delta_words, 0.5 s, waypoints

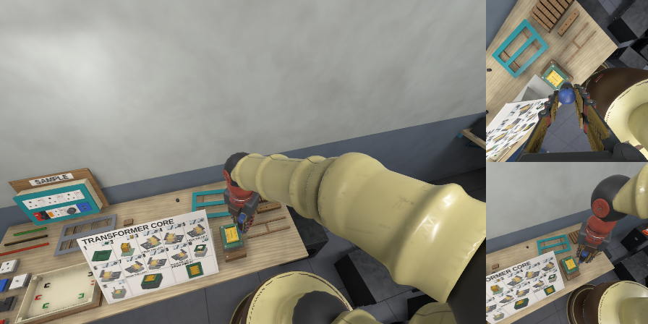R -4 643 298, 0 100 0, 86 0 -50, 31. Base. Camera 1687, 0 75 66, 100 0 0

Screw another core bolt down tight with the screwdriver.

R left 3 down 4 near 2 cw 11 close 5 B500500500
